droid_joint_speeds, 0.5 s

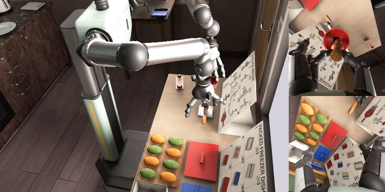R joints 119 38 -125 98 -71 20 109, 556 -262 288, -1 -1 -100, 80 60 -1, 123, tips 0 -71 145, 23 99 132, 0 69 147, -23 102 129. L joints 117 1 -118 81 -68 31 130, 563 -16 318, 0 0 -100, -78 62 0, 16, tips 0 18 144, 23 -77 145, 0 -16 146, -23 -78 145. Torso joints 835. Base. Camera 613 -1110 1154, -26 69 -67, 96 25 -11

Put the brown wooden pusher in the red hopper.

[0.00, 0.00, 0.00, 0.00, 0.00, 0.00, 0.00, 0.03, 0.000, 0.000, 0.000, 0.000, 0.000, 0.000, 0.000, 0.000, 0.000, 0.000, 0.000, 0.000, -0.03, 0.10, 0.06, 0.18, 0.09, -0.21, 0.12, 0.99, 0.000, 0.000, 0.000, 0.000, 0.000, 0.000, 0.000, 0.000, 0.000, 0.000, 0.000, 0.000, 0.000, 0.000, 0.000, 0.000]
